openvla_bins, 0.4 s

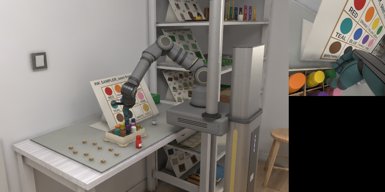R -93 130 1432, 2 97 25, -10 -24 96, 27, tips 12 19 104, 18 58 105, 4 58 105. Base. Camera 559, -2 -97 -25

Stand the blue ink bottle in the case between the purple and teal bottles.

147 102 159 128 128 128 109 128 128 128 128 128 128 128 129 128 128 128 128
